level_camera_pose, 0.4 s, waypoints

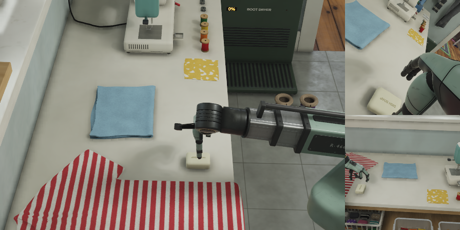R 96 1225 1256, 0 100 1, 3 -1 100, 85, tips 15 -4 125, 23 97 125, 7 97 125, -10 40 66. Camera 1319, 1 66 75, 100 -1 0
R524806564500600501503499600085t500500500i500500500m500500500r500500500

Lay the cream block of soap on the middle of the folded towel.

R524824564500600500503500600085i500499500
